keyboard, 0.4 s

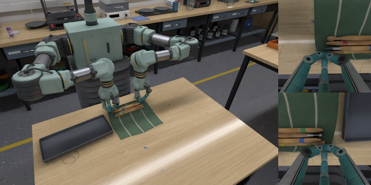R -145 611 659, 0 100 0, -100 0 6, 0, tips 0 -7 148, 6 2 148, -9 4 148. L 6 611 734, 0 100 0, -55 0 -83, 0, tips 0 7 148, 5 -1 147, -9 -5 148. Base. Camera 628, 0 61 79, 100 0 0

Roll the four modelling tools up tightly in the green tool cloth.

R> r1 z17 thumb 0 4 -2 index -5 -3 -5 middle 6 -3 -5 L> r2 z15 thumb 0 -3 -2 index -4 2 -3 middle 4 2 -4
